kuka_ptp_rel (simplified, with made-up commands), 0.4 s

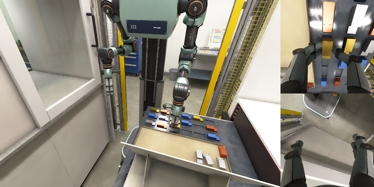R joints -40 -8 137 -6 -96 -38, 206 -223 193, 0 0 -100, 85 52 0, 126, tips 0 -75 146, 12 74 147, -12 74 147. L joints -27 1 105 1 -79 3, 253 243 58, 0 0 -100, -100 -5 0, 20, tips 0 18 145, 12 -18 146, -12 -19 146. Torso joints 923. Base. Camera 888 231 620, -82 -27 -51, -33 94 2

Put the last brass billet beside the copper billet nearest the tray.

R: PTP_REL {A1 -0.01, A2 0.10, A3 0.00, A4 0.09, A5 0.00, A6 0.07}
L: PTP_REL {A1 0.55, A2 -0.12, A3 -2.10, A4 -0.11, A5 1.55, A6 -0.06}
L: GRIP(5.1)
